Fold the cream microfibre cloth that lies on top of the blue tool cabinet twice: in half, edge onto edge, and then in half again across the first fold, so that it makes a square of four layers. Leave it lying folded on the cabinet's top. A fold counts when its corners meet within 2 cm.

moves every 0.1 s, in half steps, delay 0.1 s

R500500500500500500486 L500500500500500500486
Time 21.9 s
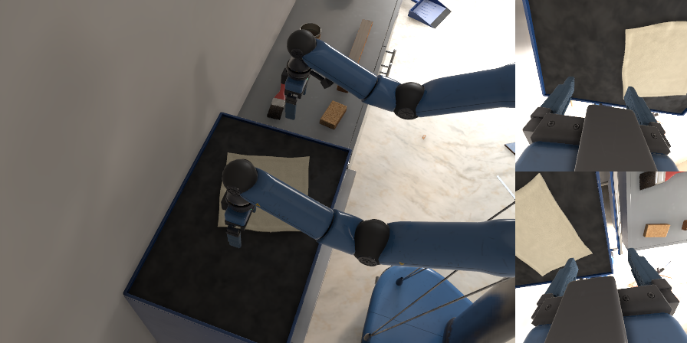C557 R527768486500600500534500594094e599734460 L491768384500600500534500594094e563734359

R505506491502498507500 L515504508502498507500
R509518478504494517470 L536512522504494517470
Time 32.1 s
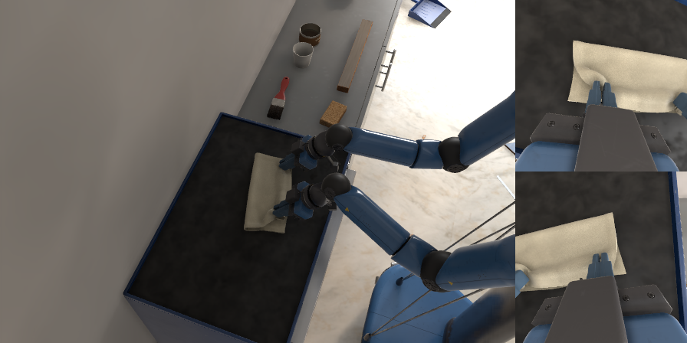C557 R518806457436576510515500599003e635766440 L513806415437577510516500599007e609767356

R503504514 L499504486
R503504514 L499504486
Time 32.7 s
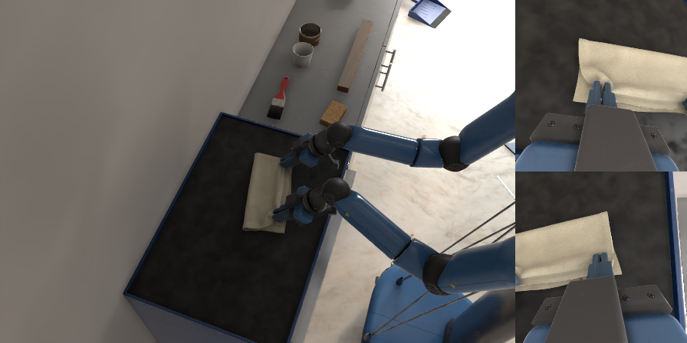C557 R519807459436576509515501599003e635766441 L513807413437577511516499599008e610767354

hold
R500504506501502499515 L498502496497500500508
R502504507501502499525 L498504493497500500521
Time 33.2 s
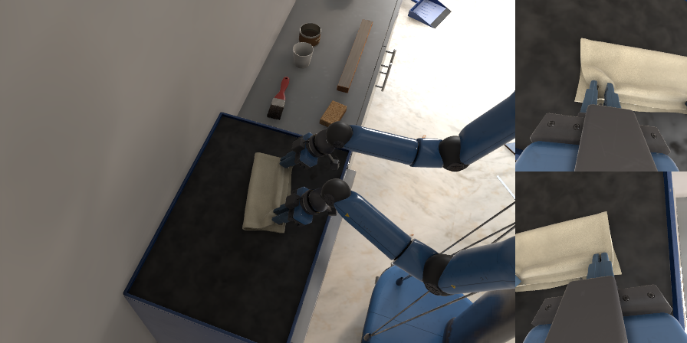C557 R519807460436576510516500599012e635766441 L513807412436577510516500599028e610767354

L499502499
R500504503
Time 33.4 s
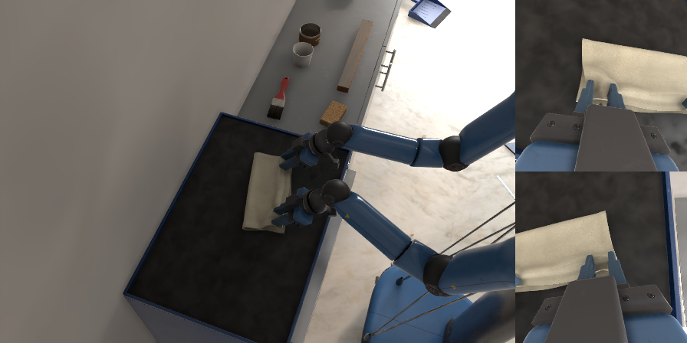C557 R519807461436576510516500599028e635766441 L513807412436576510516500599028e610768353

R500504503 L500502497
R500500503 L500500497
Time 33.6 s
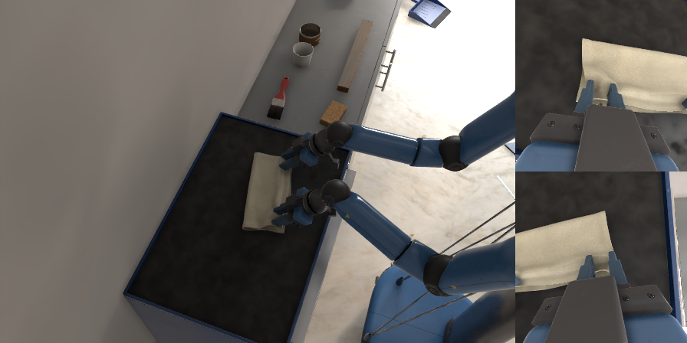C557 R519807461436576510516500599028e635766441 L513807412436576510516500599029e610768353

R500496503 L499496499
R500492503 L499490499
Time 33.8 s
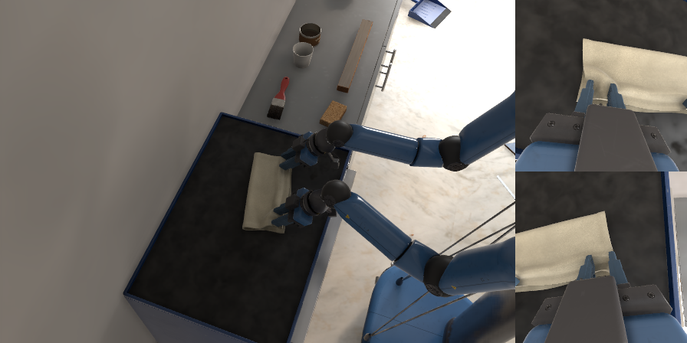C557 R519807461436576510516500599028e635766441 L513807411436577510516500599029e610768353

R504482501 L504480498
R510470498 L511472499
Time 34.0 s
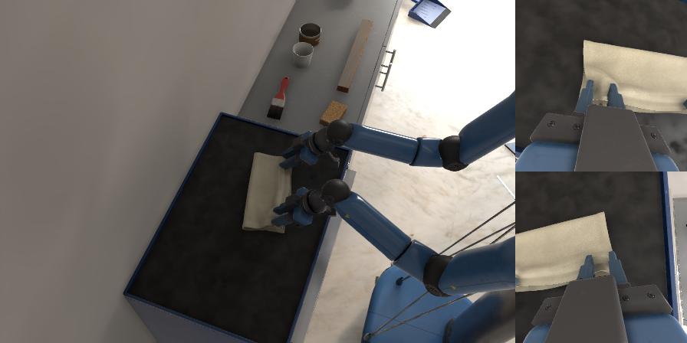C557 R519805461436576510516500599028e635766441 L513805411436577510516500599029e611768353

R520464496 L521464498
R525462496 L525462496
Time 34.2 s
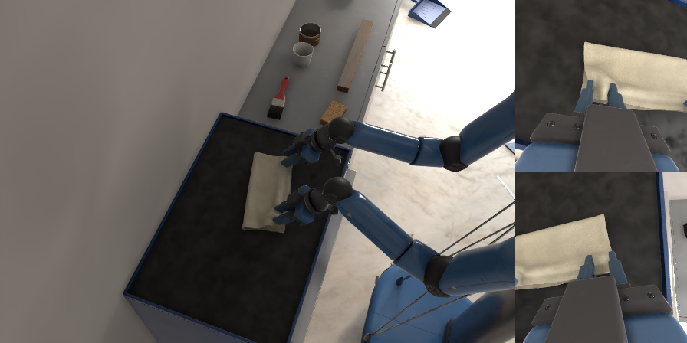C557 R521801461436576510516500599028e637767441 L515801411436577510516500599029e612768353

R517476496 L517476496
hold
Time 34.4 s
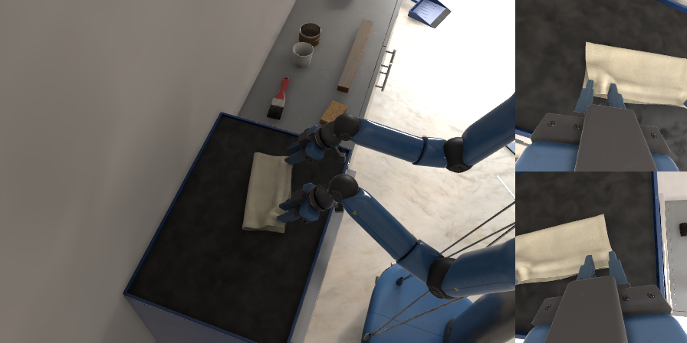C557 R524798460436576510516500599028e638767441 L517798411436576510516500599029e613768352

R500500500
hold
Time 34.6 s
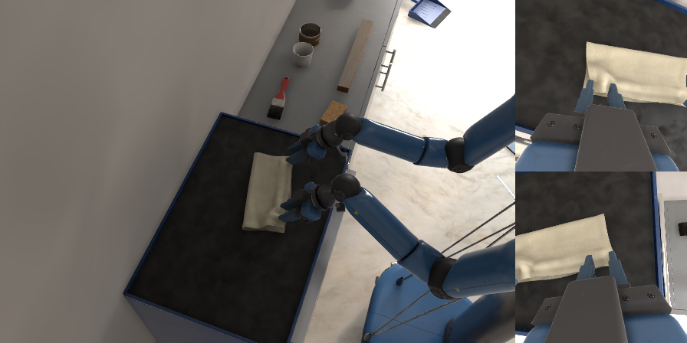C557 R524798460436576510516500599028e639767441 L517798411436577510516500599029e613768352

hold
hold
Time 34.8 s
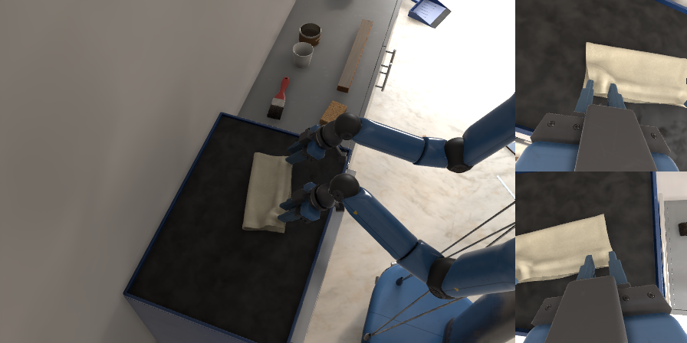C557 R523798460436577510516500599028e639767441 L517799411437577510516500599029e613768352

R493494469500500494505 L502492472500508500500
R482490437501500487510 L502488442499516499500
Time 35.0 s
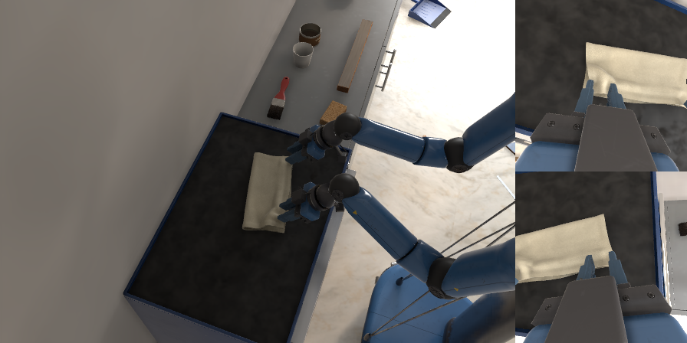C557 R523798458438578510516500599028e637767440 L517798409437577512518500598029e613769350

R472488415504498484500 L499488421500520497500
R470490405502498483512 L498488414501524499500
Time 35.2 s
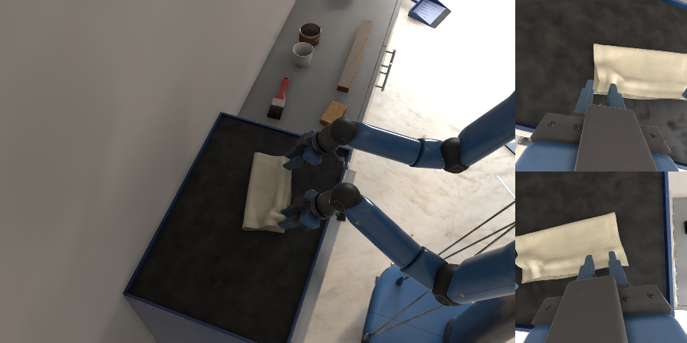C557 R520797449442581511515498599031e632765438 L517796400439577516526500597029e616770346

R470494402501500482500 L497488408500526500500
R470498402501500482500 L499486409499526499500
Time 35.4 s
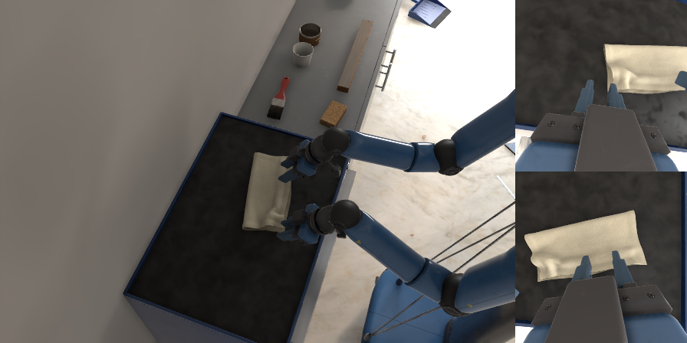C557 R516796438448585511515496599040e626762434 L517795390441577523535500594029e620771341

R472500404501500482500 L500484411499526499500
R472504406502500483500 L500484411499526499500
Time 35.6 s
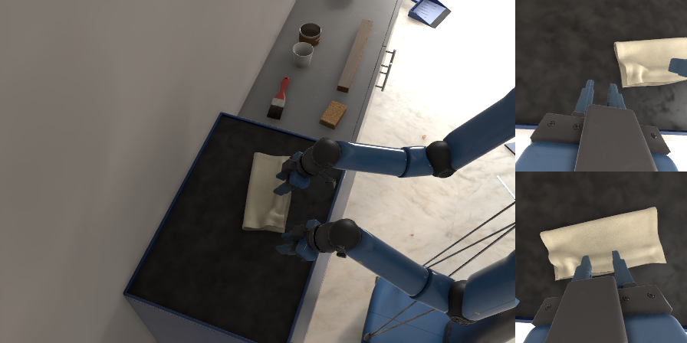C557 R512797425456589512515494599040e619757430 L517793378445578530547500588029e621772338

R473508411502500483500 L500486416499524499500
R475510418501498484500 L499488424499520499500
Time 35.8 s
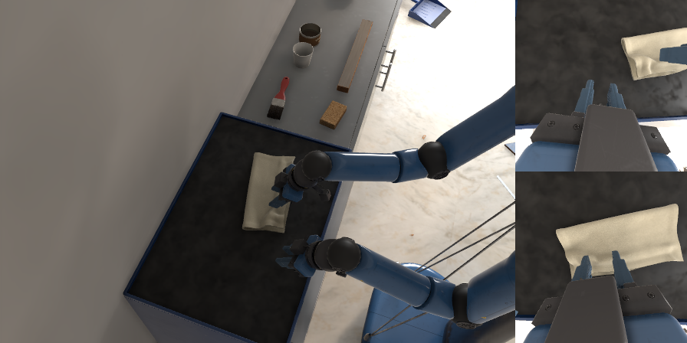C557 R509798415461591513515492599040e612751425 L517791369448578534555500584029e622772336

R479510432501498487500 L499490436499516499500
R485508448501500490500 L499492450499514499500
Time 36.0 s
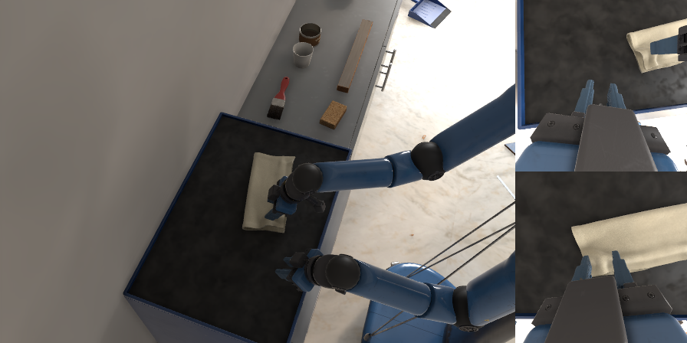C557 R507799408466593513514491599040e606746420 L517790362450578537560500580029e621772335

R493504472500500494500 L502496474
hold
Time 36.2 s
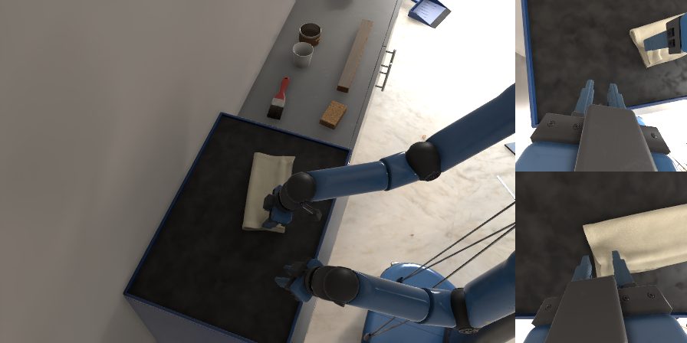C557 R506800406468594513514491599040e603742418 L517790360451579538561500579029e620772334

hold
hold
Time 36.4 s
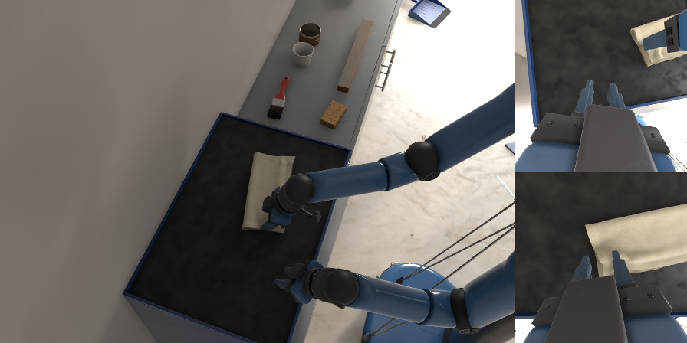C557 R507799406467594513514491599040e603742418 L517790360451579538561500579029e620772334

hold
hold
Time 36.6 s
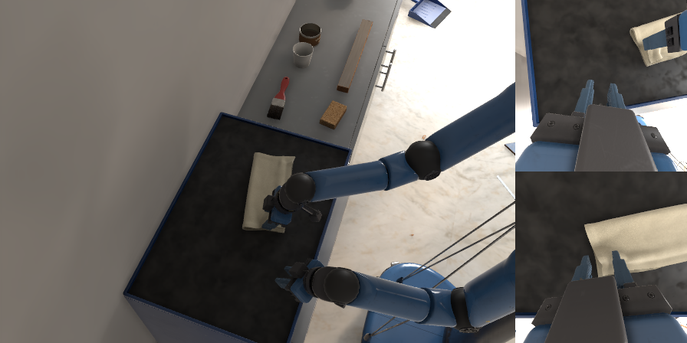C557 R507799406467594513514491599040e603742418 L517790360451579538561500579029e620772334

L499500499
L499500499
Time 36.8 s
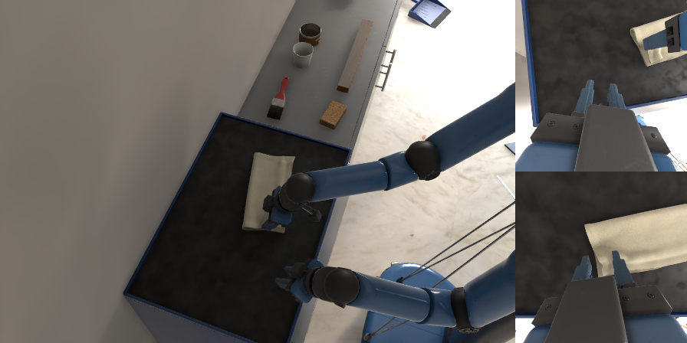C557 R507800406467594513514491599040e603742418 L517790360451579538561500579029e620772334

hold
hold
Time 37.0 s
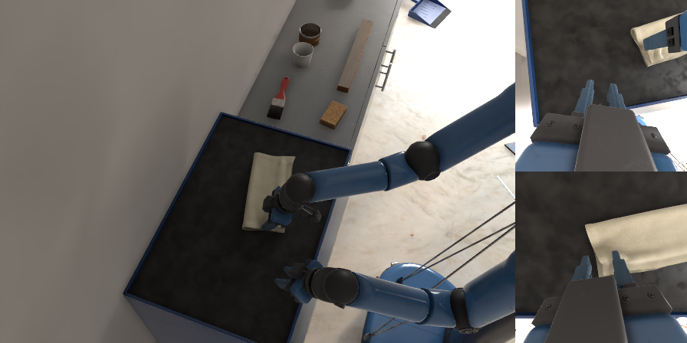C557 R506800406467594513514491599040e603742418 L517790360451579538561500579029e620772334

R496514502 L500500500
R492530500
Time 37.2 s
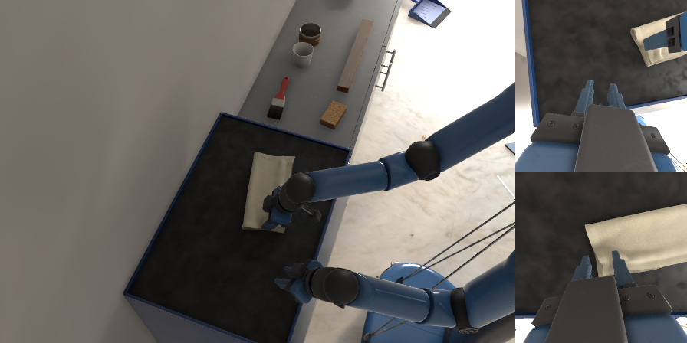C557 R506801406467594513514491599040e603742418 L517790360451579538561500579029e620772334

R492534500
R492530500
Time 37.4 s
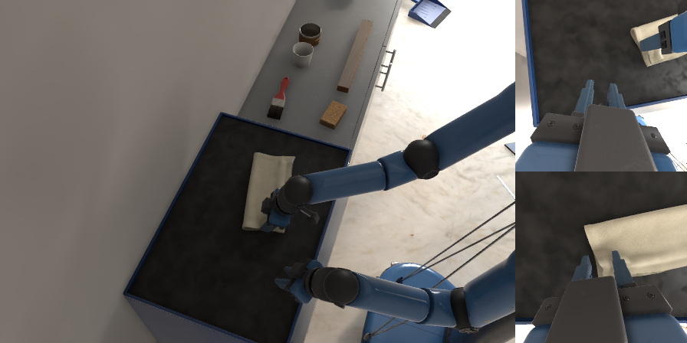C557 R505806406467594513514491599040e601740418 L516790360451579538561500579029e620772334

R493524502
R499518501
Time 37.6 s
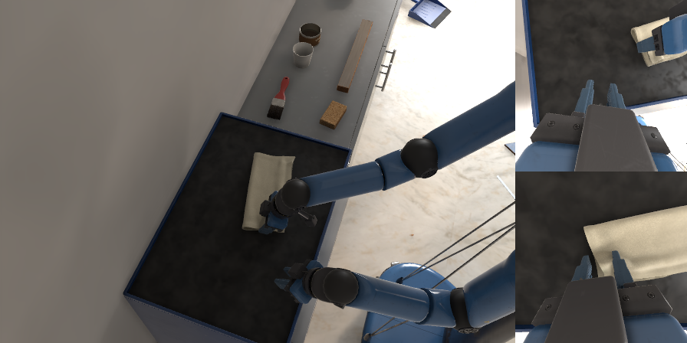C557 R504808406467594513514491599040e600738418 L516790360451579538561500579029e620772334

R500510500
R500506500500500500488
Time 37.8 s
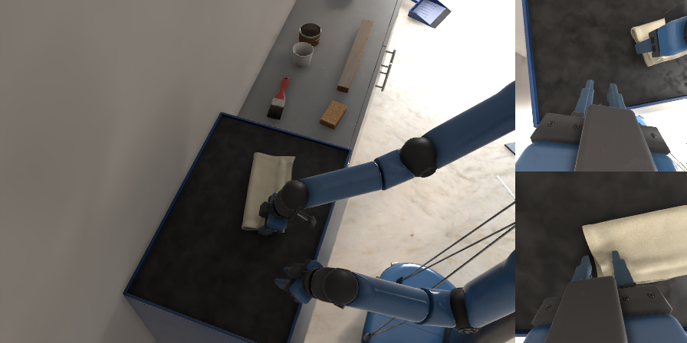C557 R504809406467594513514491599040e599737418 L517790360451579538561500579029e620772334

R500506500
R500506500500500500477
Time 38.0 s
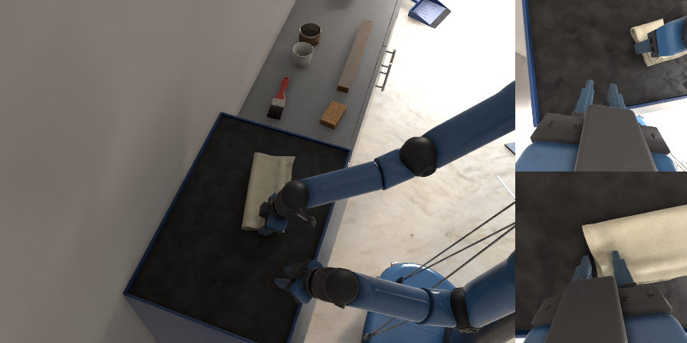C557 R504809406467594513514491599040e599737418 L517790360451579538561500579029e620772334

R500504500 L500500500
R500502500499500499473
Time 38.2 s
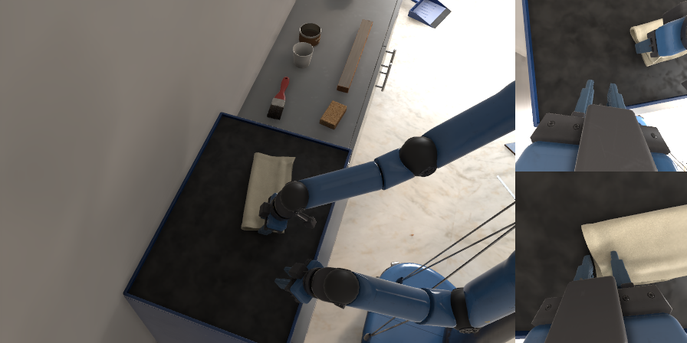C557 R504809406467593513514491599014e599737418 L517790360451579538561500579029e620772334

R503504500
R503508500500500500495
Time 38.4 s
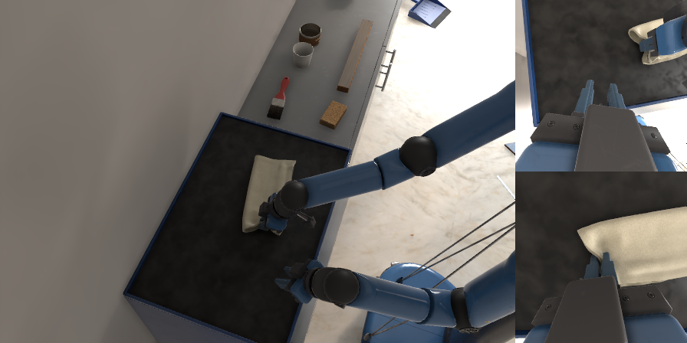C557 R504809406467594513514491599007e599737418 L517790360451579538561500579029e620772334

R503506500500500500495
hold
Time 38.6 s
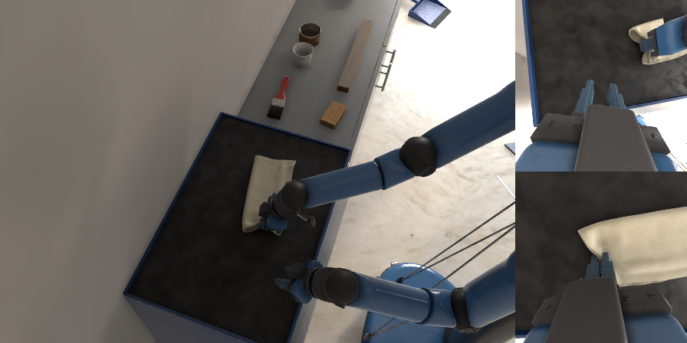C557 R504809406467593513514491599007e599737418 L517790360451579538561500579029e620772334

hold
R501510501
hold
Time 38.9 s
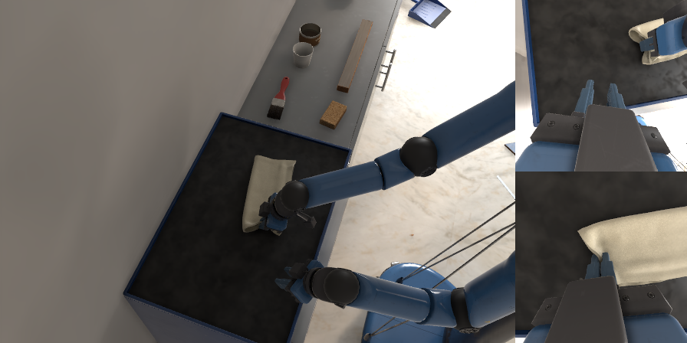C557 R504809406467593513514491599007e599737418 L517790360451579538561500579029e620772334

hold
R503490506494500500500
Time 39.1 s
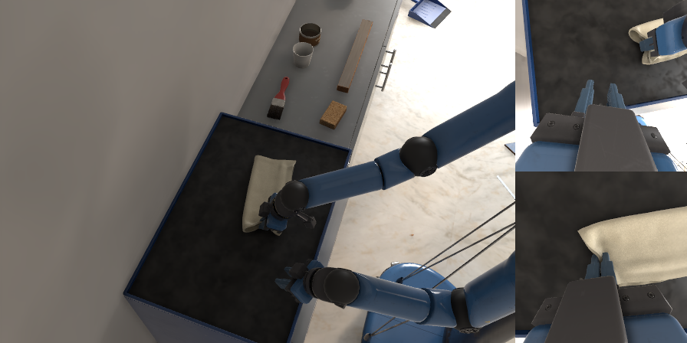C557 R504808406467593513514492599006e599737418 L517790360451579538561500579029e620772334

R505472510489500501500
R507456520482500502500
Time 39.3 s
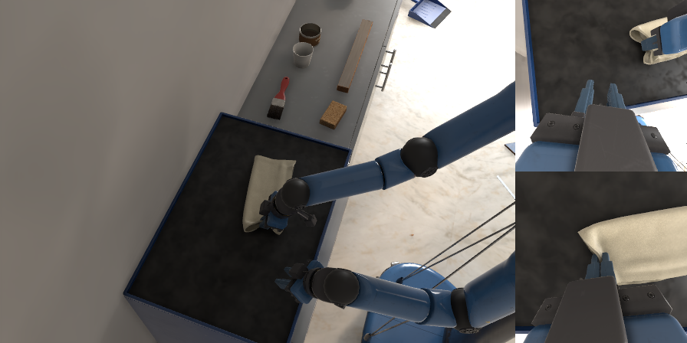C557 R504806407467594509514495599006e601740420 L517790360451579538561500579029e620772334

R510446528479500502500
R512444538475500504500
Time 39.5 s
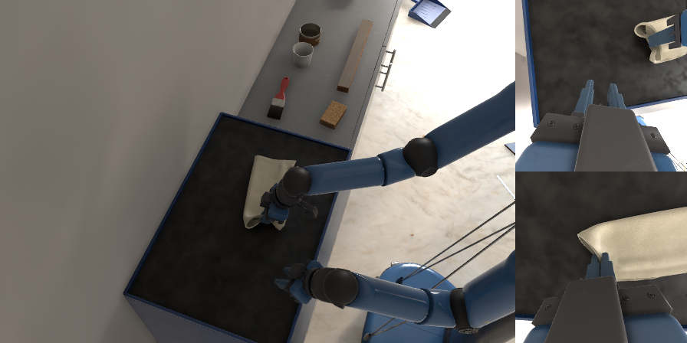C557 R505800410466594502514503599006e604745423 L516790360451579538561500579029e620772334

R511446548472502504500
R511452559470502503500
